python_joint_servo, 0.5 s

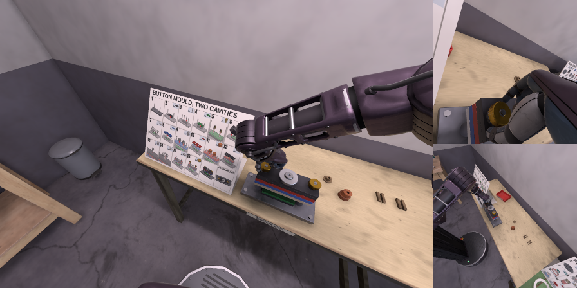R joints 119 -1 -127 107 -94 77 -37, 462 18 148, 1 0 -100, 76 -66 1, 27, tips 13 12 104, 13 67 106, 5 37 62, -8 34 55, -18 33 47. Torso joints 679. Base. Camera 124 34 561, 63 30 -72, 43 -90 0
arm.servo_j([2.085, -0.021, -2.216, 1.862, -1.643, 1.346, -0.643])
arm.gripper.move(0.027)
arm.move_thumb(0.013, 0.012, 0.104)
arm.move_index(0.013, 0.067, 0.106)
arm.move_middle(0.005, 0.037, 0.062)
arm.move_ring(-0.008, 0.034, 0.055)
arm.move_little(-0.018, 0.033, 0.047)
torso.move(0.679)
base.move(0.000, 0.000, 0.000)

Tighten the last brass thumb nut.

arm.servo_j([2.071, 0.180, -2.212, 2.076, -2.045, 1.136, -1.013])
arm.gripper.move(0.028)
arm.move_ring(-0.008, 0.034, 0.056)
arm.move_little(-0.018, 0.033, 0.048)
torso.move(0.680)
